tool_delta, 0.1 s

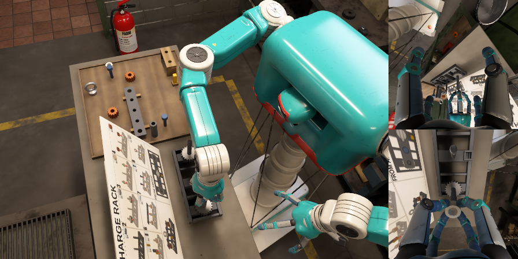R 63 861 322, 0 100 -1, 86 -1 -52, 22, tips 0 -18 122, 17 0 122, 0 17 123, -17 0 123. L 263 815 235, -34 92 20, 20 28 -94, 126, tips 0 73 123, 73 0 123, 0 -73 123, -73 0 123. Camera 1005, 3 85 53, 100 -3 0

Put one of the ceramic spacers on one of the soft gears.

R502500504500500500486t500515492i478500487m500477487r523500487 L500500500
